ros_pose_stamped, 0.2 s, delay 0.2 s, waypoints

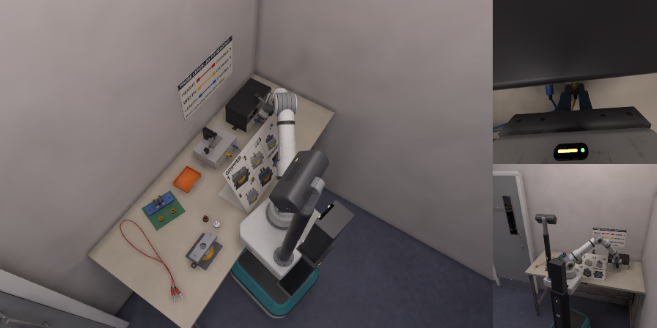R 584 -418 49, 35 -10 -93, 19 -97 18, 13. Base. Camera -223 582 1592, 35 -38 -85, -70 -71 3
pose: {position: {x: 0.5845, y: -0.4179, z: 0.0493}, orientation: {x: 0.976, y: 0.112, z: 0.170, w: 0.070}}
gripper: {position: 0.0128}
base: {forward: 0.0000, left: 0.0000, turn_left: 0.000}

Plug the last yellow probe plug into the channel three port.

pose: {position: {x: 0.5958, y: -0.4146, z: 0.0493}, orientation: {x: 0.975, y: 0.115, z: 0.178, w: 0.070}}
gripper: {position: 0.0000}
base: {forward: 0.0005, left: 0.0000, turn_left: 0.000}
